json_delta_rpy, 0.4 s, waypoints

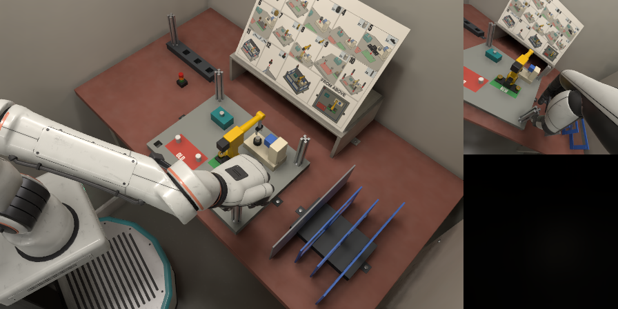R 505 -260 156, 4 1 -100, 98 17 4, 16, tips 22 39 176, 22 93 178, 10 60 96, -14 58 87, -31 55 79. Base. Camera 288 -578 956, 28 45 -85, 85 -53 0

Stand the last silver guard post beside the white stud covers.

{"arm": {"position": {"x": 19.0, "y": 75.1, "z": 60.5}, "rotation": {"roll": -1.4, "pitch": -0.4, "yaw": 8.8}, "thumb": {"thumb_x": -0.4, "thumb_y": 0.6, "thumb_z": 0.0}, "index": {"index_x": -0.1, "index_y": 0.4, "index_z": -0.1}, "middle": {"middle_x": -0.7, "middle_y": 1.6, "middle_z": 8.8}, "ring": {"ring_x": 0.0, "ring_y": -0.1, "ring_z": 5.0}, "little": {"little_x": 0.5, "little_y": 0.2, "little_z": 4.1}}, "base": {"forward": 0.3, "left": 0.9, "turn_left": 0.0}}
